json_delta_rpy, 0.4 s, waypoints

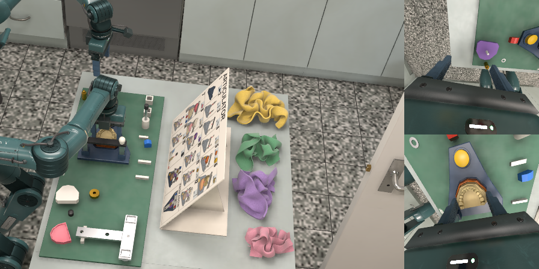R 451 48 55, 0 0 -100, 100 1 0, 63. L 395 298 122, 0 0 -100, -14 -99 0, 90. Base. Camera 672 -1226 1543, 4 66 -75, 99 6 10

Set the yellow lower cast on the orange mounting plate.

{"right": {"position": {"x": 0.0, "y": -0.1, "z": -0.1}, "grip": 0.72}, "left": {"position": {"x": 0.0, "y": 0.0, "z": 0.1}}, "base": {"forward": -0.1, "left": -0.2, "turn_left": 0.0}}
